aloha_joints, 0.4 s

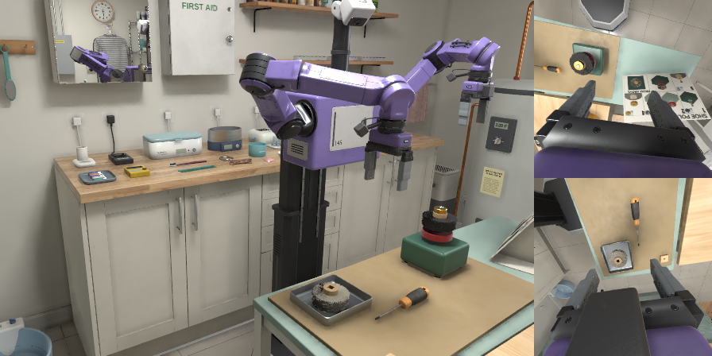R joints 142 48 46 105 -29 -98 -18, 483 -246 352, 0 0 -100, 100 -2 0, 94. L joints 170 46 33 111 -9 -108 71, 411 253 454, 0 0 -100, 2 100 0, 92. Torso joints 807. Base. Camera 1137 -1088 657, -77 56 -29, 58 81 2
[2.961, 0.798, 0.581, 1.933, -0.160, -1.878, 1.243, 0.98, 2.476, 0.836, 0.797, 1.828, -0.510, -1.705, -0.311, 1.00, 0.807, 0.000, 0.000, 0.000]

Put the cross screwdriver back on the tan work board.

done
